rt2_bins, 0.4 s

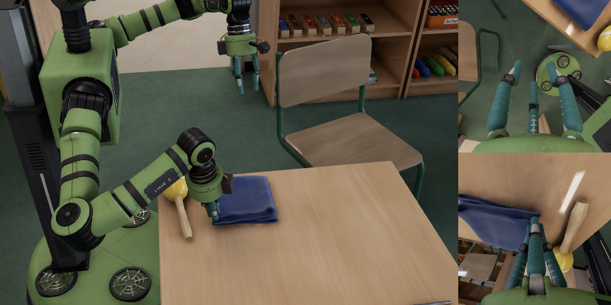R 355 -386 37, 16 14 -98, -76 -62 -21, 5. L 481 -50 182, 6 -34 -94, -51 -82 26, 46. Camera 278 -1255 874, 10 79 -60, 99 -13 0

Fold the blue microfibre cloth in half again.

0 128 128 128 128 128 128 254 128 128 128 128 128 128 139
